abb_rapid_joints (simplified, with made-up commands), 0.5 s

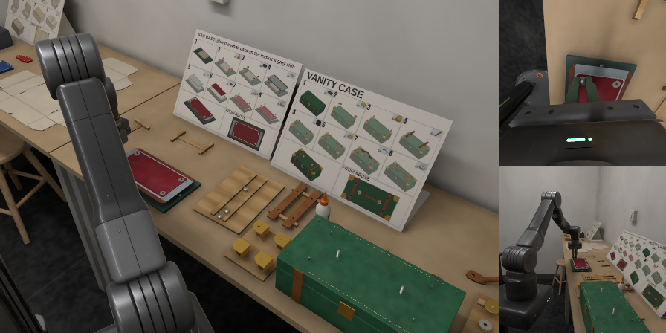R joints -88 56 63 0 60 142, 142 618 44, 0 0 -100, 81 58 0, 12. Torso joints 426. Base. Camera 8 -428 834, 37 68 -64, 88 -48 0
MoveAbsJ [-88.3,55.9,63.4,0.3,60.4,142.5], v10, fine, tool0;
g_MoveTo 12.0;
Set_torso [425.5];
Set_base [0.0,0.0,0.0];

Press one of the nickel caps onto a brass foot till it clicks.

MoveAbsJ [-88.3,56.3,63.2,0.2,60.2,142.4], v10, fine, tool0;
g_MoveTo 0.0;
